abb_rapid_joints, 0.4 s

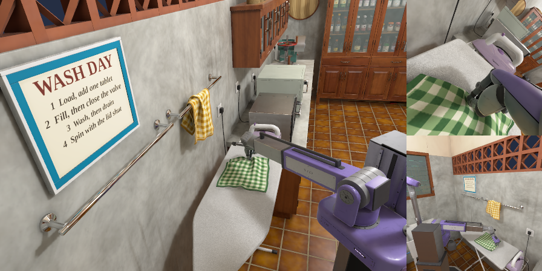R joints 84 82 191 -30 -62 61, 63 -743 899, 3 2 -100, -71 -71 -4, 0, tips 15 42 121, 23 46 118, 5 41 119, -8 29 64, -17 31 57. Torso joints 694. Camera 845 493 1879, -32 -82 -48, -91 41 -9
MoveAbsJ [83.5,82.2,191.3,-30.1,-62.4,61.1], vmax, fine, tool0;
g_MoveTo 0.0;
Set_thumb [15.1,42.4,121.4];
Set_index [22.9,45.8,118.1];
Set_middle [5.3,41.2,119.4];
Set_ring [-7.9,28.8,63.9];
Set_little [-17.0,30.7,56.6];
Set_torso [693.6];

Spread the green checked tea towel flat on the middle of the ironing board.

MoveAbsJ [87.0,83.3,226.2,-30.7,-60.7,58.4], vmax, fine, tool0;
g_MoveTo 0.3;
Set_thumb [23.1,86.1,89.5];
Set_index [16.2,29.2,107.9];
Set_middle [2.2,25.8,107.2];
Set_ring [-8.5,29.3,62.4];
Set_little [-16.0,30.7,57.3];
